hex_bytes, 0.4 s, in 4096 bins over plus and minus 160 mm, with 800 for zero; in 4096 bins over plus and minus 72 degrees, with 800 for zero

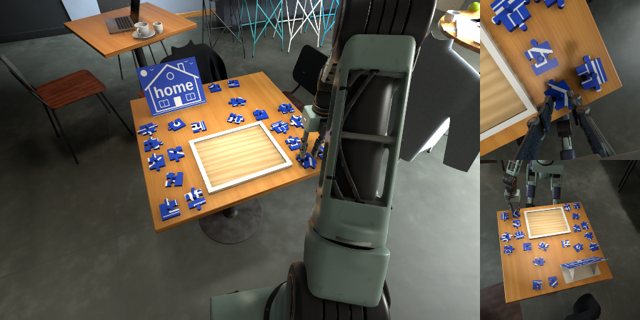R 243 613 566, 0 100 0, 99 0 16, 32. Base. Camera 663, 0 76 65, 100 0 0

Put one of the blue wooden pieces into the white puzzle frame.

7ED7F68B0800800800FFF800800800
